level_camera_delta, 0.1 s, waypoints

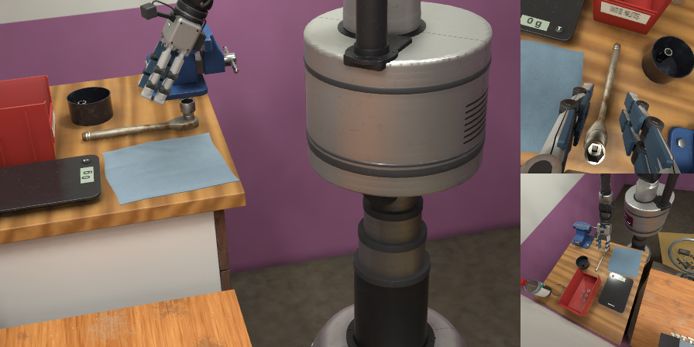R -252 631 1542, -51 85 -12, -22 0 98, 46. Camera 731, -3 48 88, 100 6 0

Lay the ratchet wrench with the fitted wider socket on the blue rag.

R478501495500502500500
